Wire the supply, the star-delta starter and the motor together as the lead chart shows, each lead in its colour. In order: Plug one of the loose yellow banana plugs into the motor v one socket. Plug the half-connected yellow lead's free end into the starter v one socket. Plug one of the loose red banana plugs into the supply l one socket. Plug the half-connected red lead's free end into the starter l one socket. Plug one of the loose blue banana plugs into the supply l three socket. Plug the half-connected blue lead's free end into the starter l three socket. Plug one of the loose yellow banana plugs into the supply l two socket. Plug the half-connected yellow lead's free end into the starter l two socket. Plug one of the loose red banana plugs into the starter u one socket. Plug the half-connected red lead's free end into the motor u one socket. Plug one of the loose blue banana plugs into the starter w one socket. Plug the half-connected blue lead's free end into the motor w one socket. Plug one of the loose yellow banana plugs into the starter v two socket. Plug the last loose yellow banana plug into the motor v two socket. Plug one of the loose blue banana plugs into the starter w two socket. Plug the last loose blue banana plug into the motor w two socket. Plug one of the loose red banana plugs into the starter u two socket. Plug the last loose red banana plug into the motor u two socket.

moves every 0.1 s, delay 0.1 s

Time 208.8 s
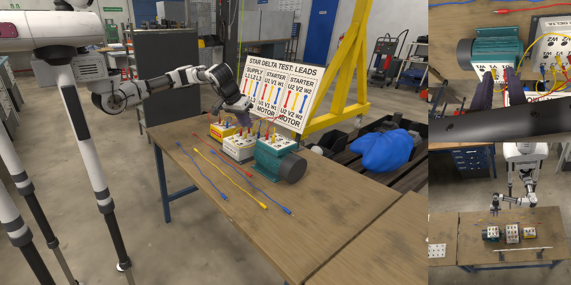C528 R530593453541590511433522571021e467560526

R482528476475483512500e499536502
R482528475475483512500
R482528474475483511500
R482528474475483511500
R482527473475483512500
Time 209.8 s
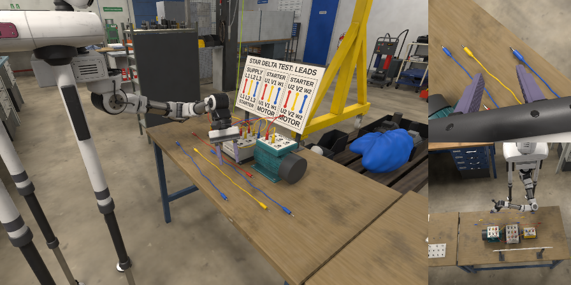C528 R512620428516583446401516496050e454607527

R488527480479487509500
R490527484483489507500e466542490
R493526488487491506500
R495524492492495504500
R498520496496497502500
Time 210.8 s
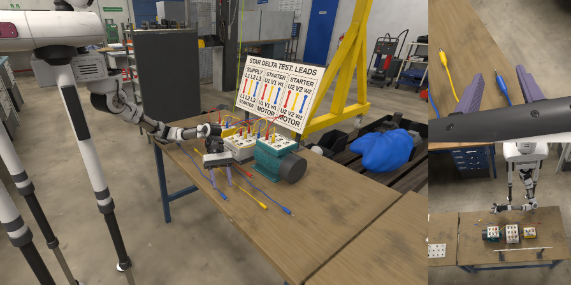C528 R507637420518567428403499475050e435630521

R500502501500501500477
R501505501
R501510500
R501514500501500499500
R502516500e496503499
R503516500e496502500
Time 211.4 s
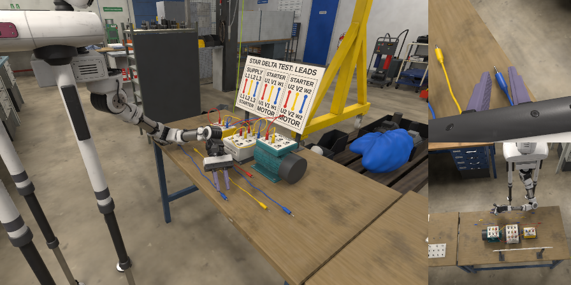C528 R508643421518567428403500476027e434632520

R502515501500501500500
R501513501
R501509501
R500505500
hold
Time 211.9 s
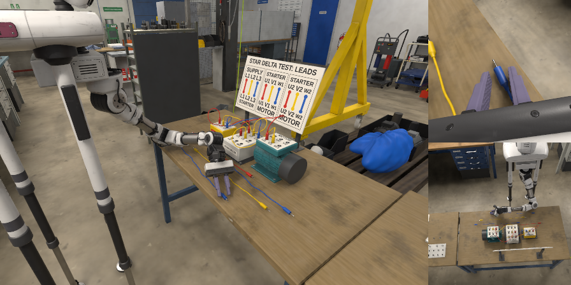C528 R509648421517567428403500477027e432633520

hold
R500500500
R500500500500500500473
hold
hold
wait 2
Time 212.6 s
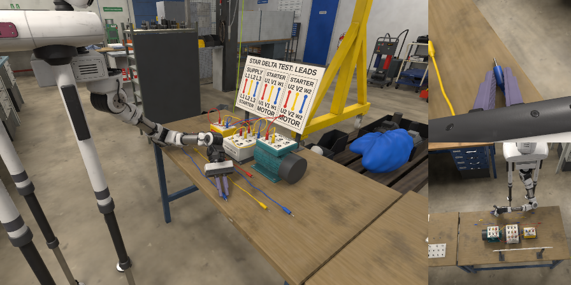C528 R509648421517567428403500477012e432633520

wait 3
R500499500
R501496500
R500490501
R500484501
R501478503501501499500
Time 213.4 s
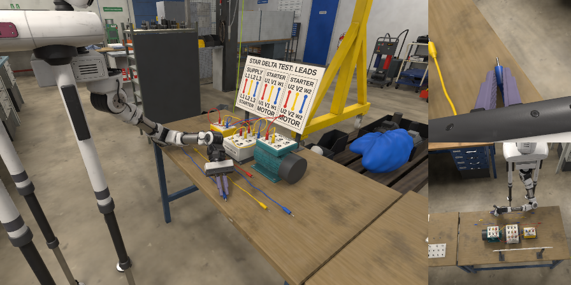C528 R509646421517567428403500477011e433632520

R502474506503502499500
R502471511507504497500e521475514
R502472518512507495500
R503475525517510494500
R505478532520513493500
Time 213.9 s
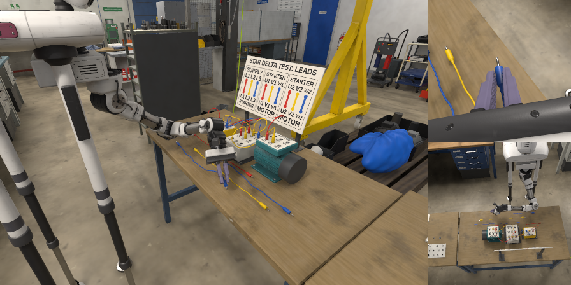C528 R510632427516575436402508485011e444619527

R507482536523515491500
R509484539525515490500
R510484539526515490500e519449514
R511483539526515490500
R510482539526516490500
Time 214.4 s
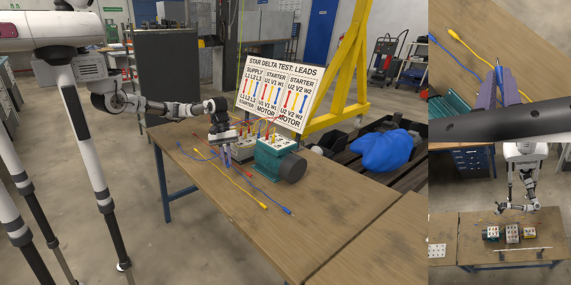C528 R514623445517593467404524517011e453595534

R510482539526515490500
R509483540526515491500
R509483542526515491500
R510482543526516490500e494459512
R511481543526515490500
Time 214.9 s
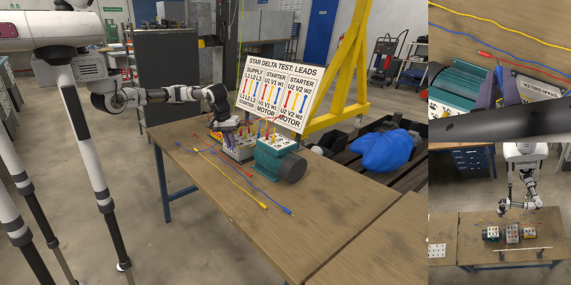C528 R519614466530595504418524553011e454575539

R511480542526515490500
R512480540525515490500
R515483538522513491500
R519487536519511493500e487478508
R523492532514508495500e489483507
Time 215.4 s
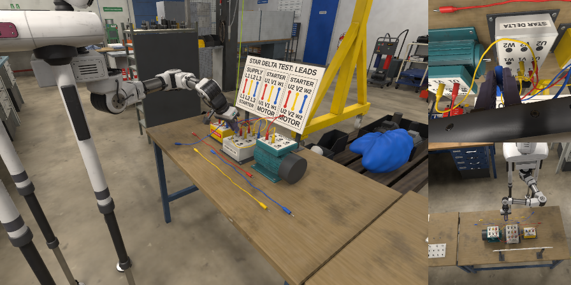C528 R525605486550581531438508578011e448561544

R526495529510506496500e493488503
R528501525505503497500e497499502
R528506522e500503500
R524508516e503506499
R517508511501500500500e504507498
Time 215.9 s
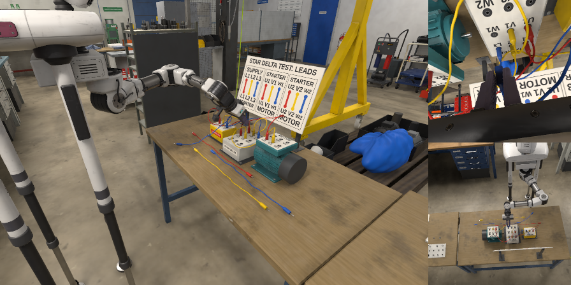C528 R539605499556574537444501583011e447559545

R510506506e502503499
R504507503
R502503500
hold
hold
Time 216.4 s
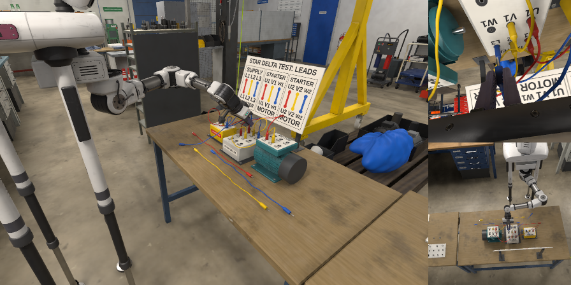C528 R543608501556574538444500583011e448560544

hold
hold
hold
R500504500
R500508500500501500500
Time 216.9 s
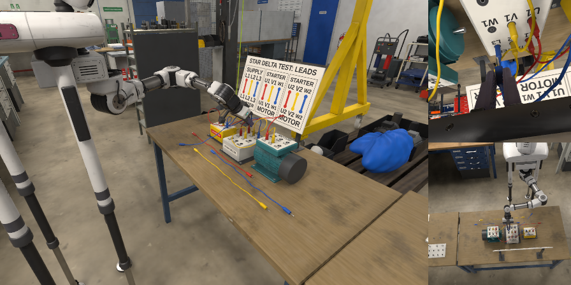C528 R543608501556574538444500583011e448561544

R501515500
R501519500
R500521500
R500518500e500508501
R500513500e500504501
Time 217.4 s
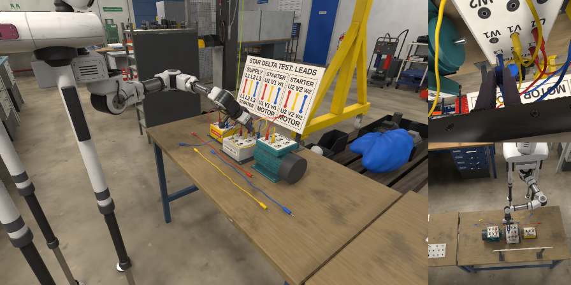C528 R543616501556574537445500583011e448566545

R500508500e500501501
hold
hold
hold
R500500500
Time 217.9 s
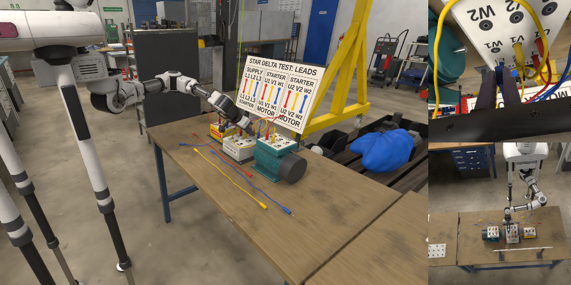C528 R543619501556574537445500583011e448566545

R500502500
R499504500
R499506500
R500506500
R500506500
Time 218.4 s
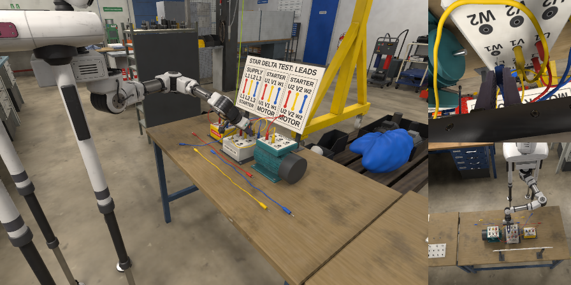C528 R543621501556574537445500583011e448567545

R500506500
R500506499
R500506499
R500506499
R500507499
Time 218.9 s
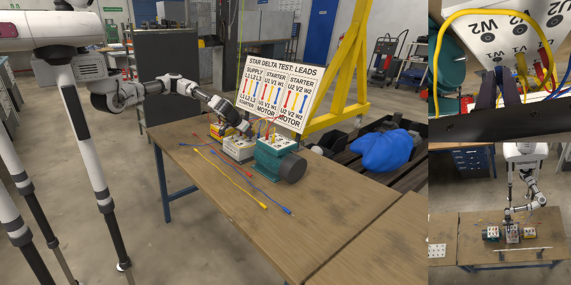C528 R543624501556574537445500583011e448569544

R500507499
R499508499
R499508499
R499508499
R500509499
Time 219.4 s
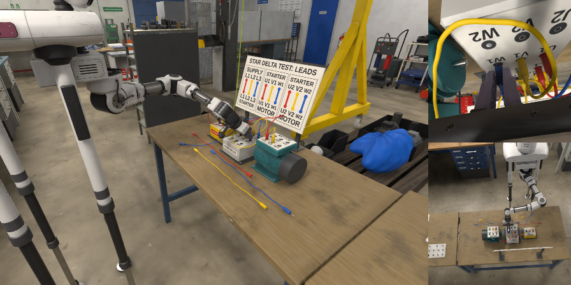C528 R543626501557573538445500583011e448571544

R500511499e500503500
R499513499e500502500
hold
hold
R499509500
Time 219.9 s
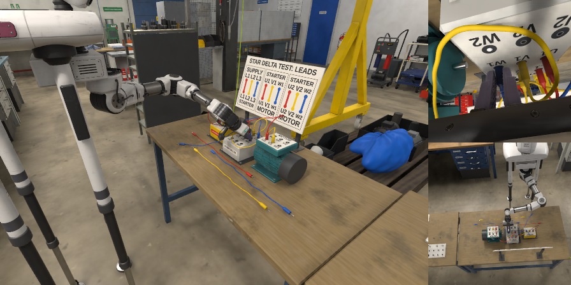C528 R543627501558572538445500583011e448571544

R500507500
R500505500
R500503500
R500501499
R500499499
hold
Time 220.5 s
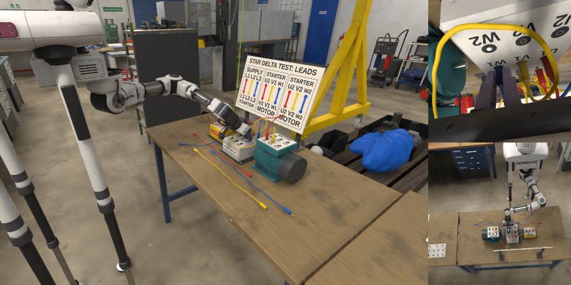C528 R543627501556574538445500583011e448571544

hold
hold
R500499499499500500515
R500499499500500500510
hold
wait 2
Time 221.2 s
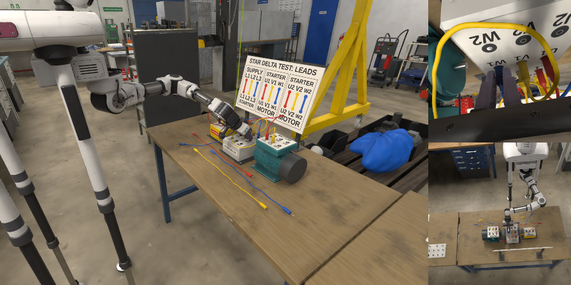C528 R543627501556574537445500583021e449570544

hold
R499500500
R498498499
R496494498
R493488496
R489481493
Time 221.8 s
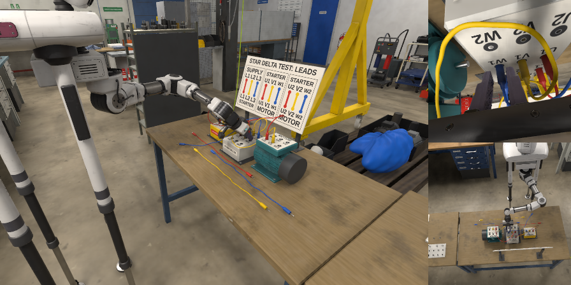C528 R542625500556574537445500583021e448570544

R485472489e497484503
R481465487
R478460486499501501500e496475501
R476463488499501503500
R472470493499502507500
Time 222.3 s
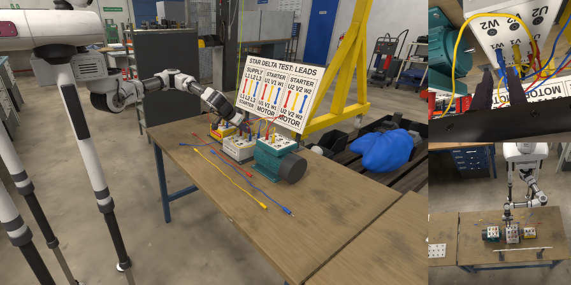C528 R533609494556574536445500584021e446560546

R468482499498504512500
R463494507496507517500
R459506514495508522500e473496514
R455516520494509527500
R453521522494511529529
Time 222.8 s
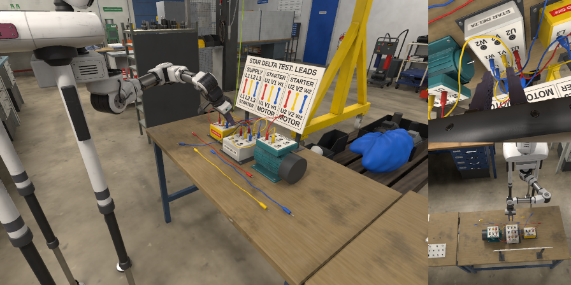C528 R515604497537589528455491589021e435557551

R454523523493511530500
R455522524493511530500e480506508
R454521524494511530500e483491505
R453520524494512530500e485481503
R452518524494511530500e488477501
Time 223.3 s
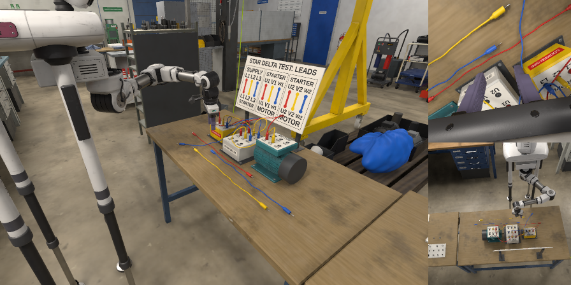C528 R492615509493599515480484597050e424556556

R451517524493511530500e493475498
R452517525494511530500e499477496
R454517525494511529500e503480495
R456517522495510528500e510483493
R460518520495509524500e510493495
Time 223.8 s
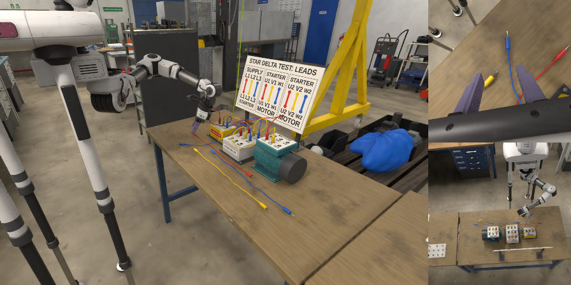C528 R468624521447584511506492599050e423545554

R468521516496507520500e510505498
R477523512497505515500e513506497
R487521508499504509500e513501496
R493517504500502504500e510503497
R497513502500501501500e504507500
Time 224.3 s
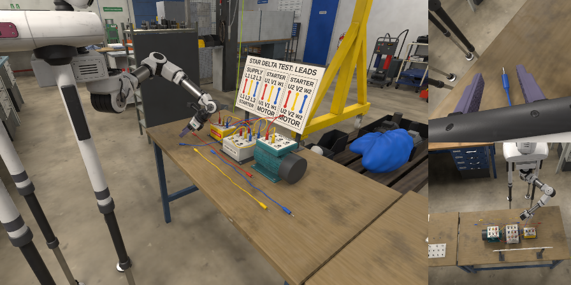C528 R455634528427567513518500598050e429547552

R499509501e503506500
hold
R500502500
hold
R500500500
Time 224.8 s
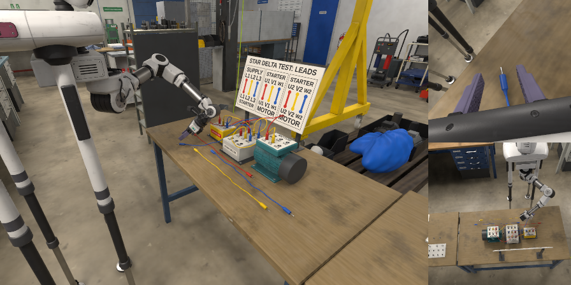C528 R455637528427567513518500598050e429548552

R500500500500500500473
R500502500
R500504500
R500509499500499500500
R500513499
R500517500
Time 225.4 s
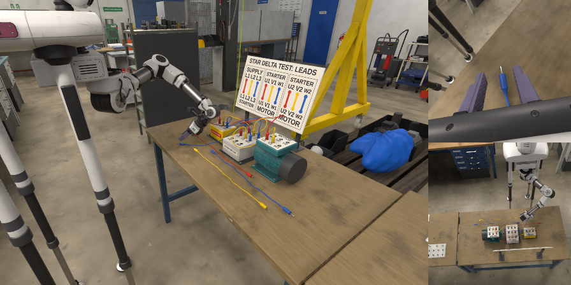C528 R455640528427567513517500599027e430551553

R500517500
R500516500500499500500
R500513500
R500509500
R500505500
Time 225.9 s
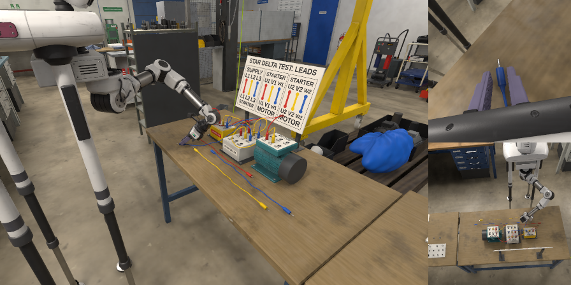C528 R455648528426567512516500599023e431556553

hold
R500501500
R500501501500500500477
hold
R500500500
hold
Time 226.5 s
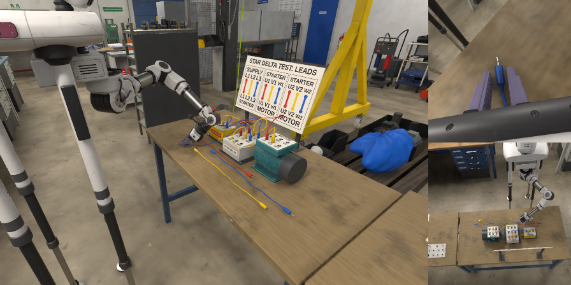C528 R455648528427567512516500599012e432557553

hold
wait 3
R500498500
R500495500
R501490500e499489499
R501484500
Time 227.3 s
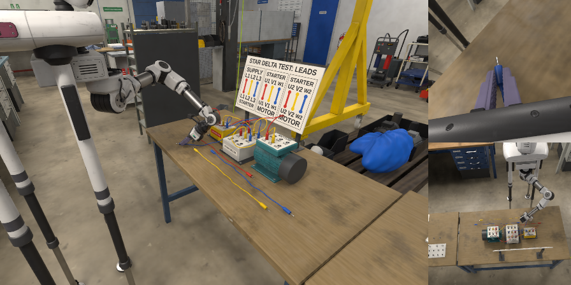C528 R455647528427567512516500599011e431555553

R503476498500500499500
R505471495501499497500
R511468490502497495500
R519467484502496492500e501477494
R530467475503495488500e506475491
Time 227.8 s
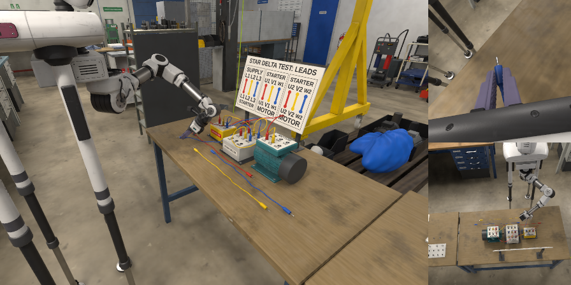C528 R458634525430571511514498599011e429545552

R539468469504494485500e511476488
R546469465505492483500e515478486
R550469463505491482500e516482486
R551469463505491481500e516494490
R550468465506492480500e516494489
